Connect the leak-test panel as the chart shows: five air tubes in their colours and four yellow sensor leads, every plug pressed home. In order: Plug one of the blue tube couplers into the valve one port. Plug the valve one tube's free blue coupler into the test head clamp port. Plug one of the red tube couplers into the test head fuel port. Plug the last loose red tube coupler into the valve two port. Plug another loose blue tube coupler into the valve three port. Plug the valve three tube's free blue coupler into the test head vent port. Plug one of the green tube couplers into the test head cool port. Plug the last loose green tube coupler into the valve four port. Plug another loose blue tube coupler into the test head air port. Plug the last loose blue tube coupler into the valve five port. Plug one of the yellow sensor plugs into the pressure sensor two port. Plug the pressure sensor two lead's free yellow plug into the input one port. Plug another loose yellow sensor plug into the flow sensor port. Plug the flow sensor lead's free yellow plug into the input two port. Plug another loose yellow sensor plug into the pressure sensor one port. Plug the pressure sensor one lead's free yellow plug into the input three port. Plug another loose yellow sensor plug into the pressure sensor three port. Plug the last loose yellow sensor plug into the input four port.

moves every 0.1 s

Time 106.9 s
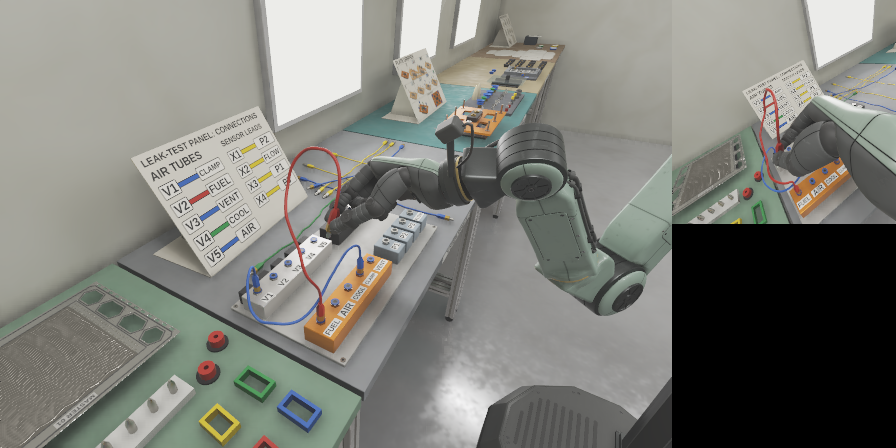C533 R498574368421558480476501597000t520543649i522569650m508554576r486552567e609607369

R467510540500500499500
R470519539500500496500
R475528536500500493500
R482538532499500490500
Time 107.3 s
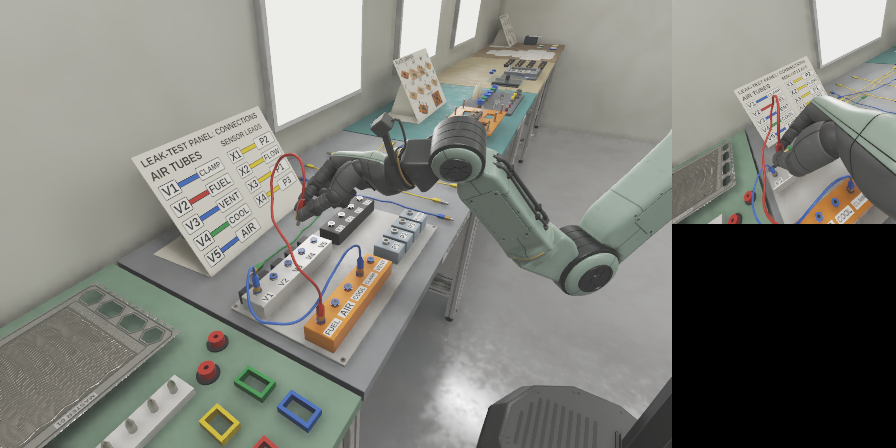C533 R485582386425563479476503597000t520543649i522569650m508554576r486552567e603604378

R487544527498500487500
R490545523498500487500
R492542521499500488500
R494533517499500490500
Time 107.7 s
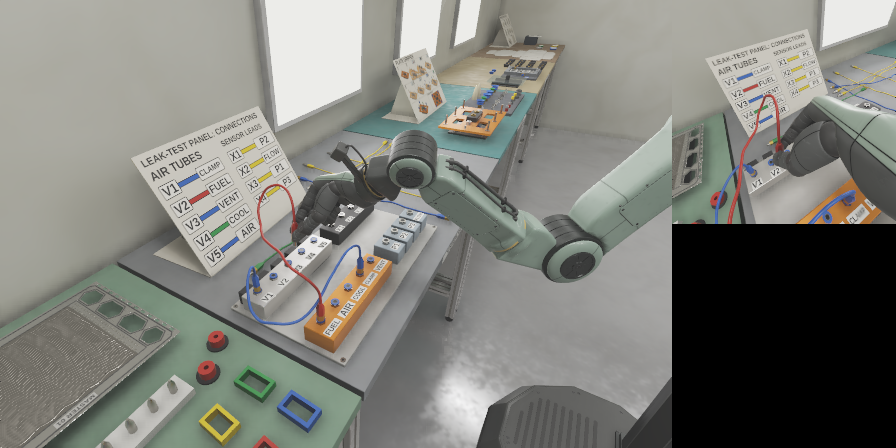C533 R481601397439575477476510597000t520543649i522569650m508554576r486552567e600603384

R496521511499500493500
R498511505
hold
R501500500500500500500
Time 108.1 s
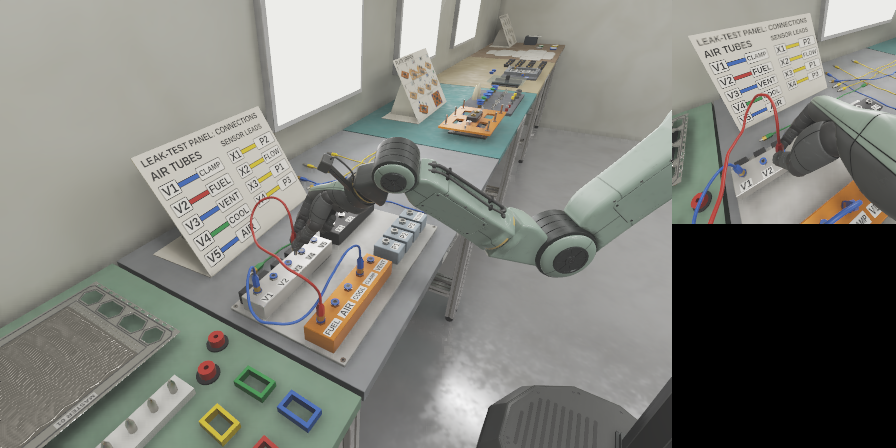C533 R480607400443579476477513596000t520543649i522569650m508554576r486552567e599602385

hold
hold
hold
hold
hold
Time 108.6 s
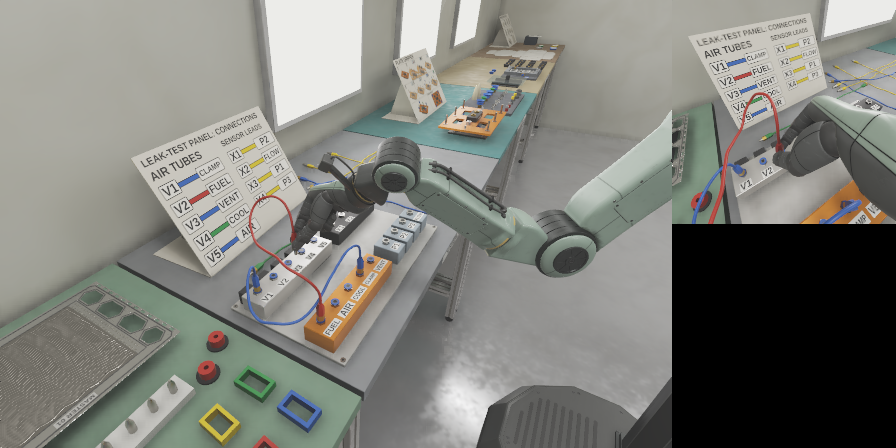C533 R480607400443579476477513596000t520543649i522569650m508554576r486552567e599602385

R500500500
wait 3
R500500500
R499500499
R488503496504500500500
R476506492509500501500
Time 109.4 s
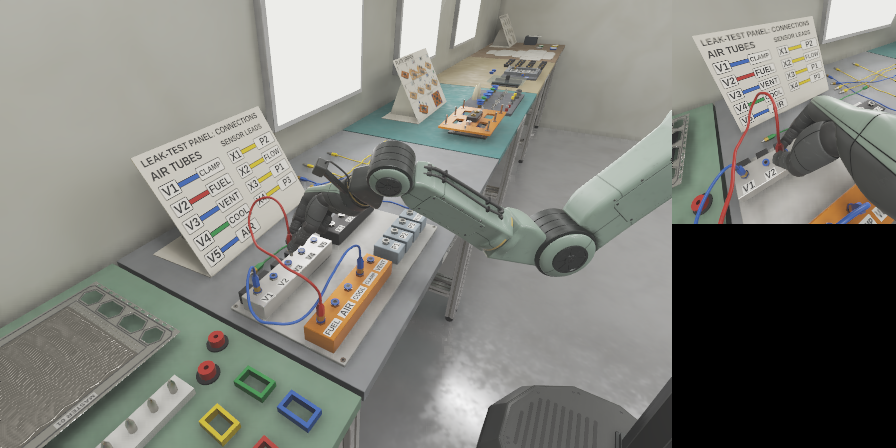C533 R477608399443579478477511597000t520543649i522569650m508554576r486552567e597601384

R474511490510500502500
R478515491508500502500
R487517496504500502500
R496517499502500501500
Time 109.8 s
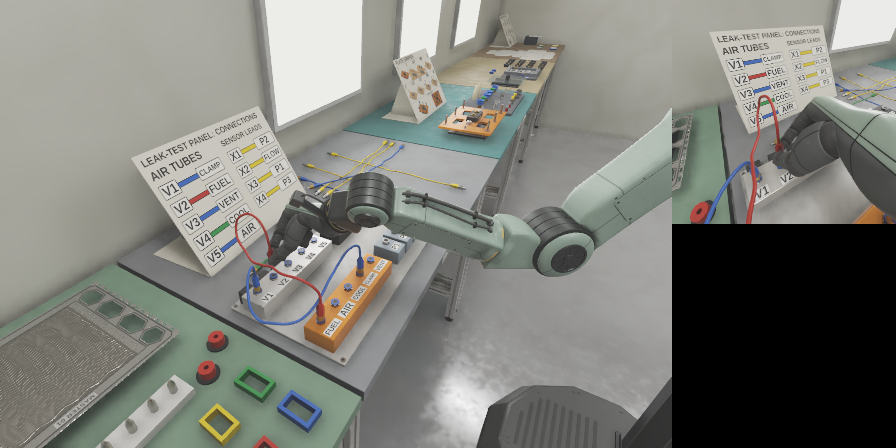C533 R468615397442580487477499597000t521543649i522569650m508554576r486552567e594597381

R500513501
hold
hold
hold
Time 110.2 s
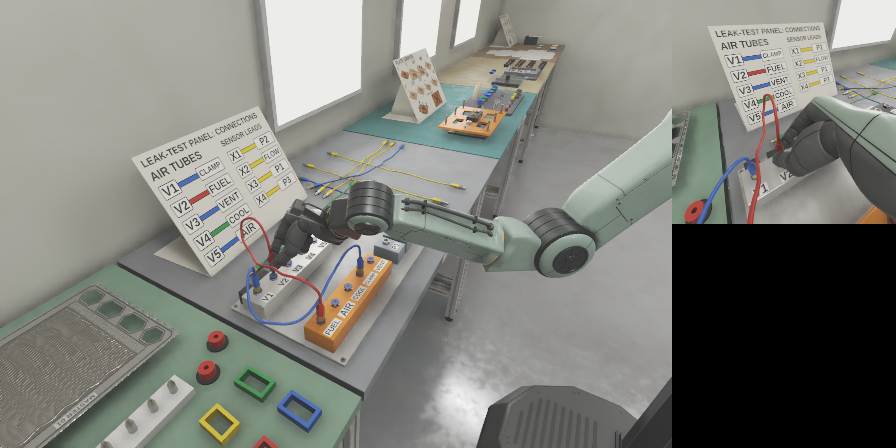C533 R468617397442580487477499597000t521543649i522569650m508554576r486552567e594598381

hold
hold
R500501500
R500502500
